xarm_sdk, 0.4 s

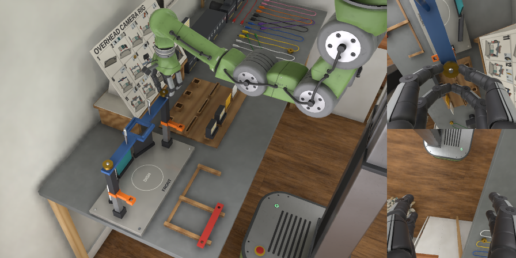R 85 -368 191, -1 0 -100, 98 17 0, 126, tips 18 -74 147, 18 74 147, -18 74 147, -18 -74 147. L 576 110 277, 0 -1 -100, 93 -36 0, 21, tips 19 17 147, 18 -20 147, -18 -5 142, -18 5 142. Base. Camera 89 952 1133, 29 -62 -73, -90 -43 0
right.set_servo_cartesian([84.7, -368.4, 191.1, -179.7, -0.1, 100.0])
right.set_gripper_position(850)
right.move_thumb(18.4, -73.9, 146.7)
right.move_index(18.4, 73.7, 146.7)
right.move_middle(-18.4, 73.7, 146.7)
right.move_ring(-18.4, -73.7, 146.7)
left.set_servo_cartesian([576.1, 110.2, 277.3, 179.9, 0.3, 68.7])
left.set_gripper_position(143)
left.move_thumb(18.5, 17.3, 146.8)
left.move_index(18.4, -19.9, 146.6)
left.move_middle(-18.4, -5.0, 141.8)
left.move_ring(-18.4, 5.4, 141.6)
base.move(0.0, 0.0, 0.0)

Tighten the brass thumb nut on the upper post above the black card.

right.set_servo_cartesian([84.5, -368.4, 191.2, -179.8, 0.0, 100.0])
right.move_middle(-18.4, 73.6, 146.7)
right.move_ring(-18.4, -73.6, 146.7)
left.set_servo_cartesian([574.2, 110.6, 279.7, 179.9, 0.3, 62.6])
left.set_gripper_position(43)
left.move_thumb(18.3, -7.0, 135.8)
left.move_index(19.4, 14.1, 129.6)
left.move_middle(-18.4, 12.3, 132.5)
left.move_ring(-18.4, -11.9, 132.3)
base.move(0.0, -0.1, 0.0)
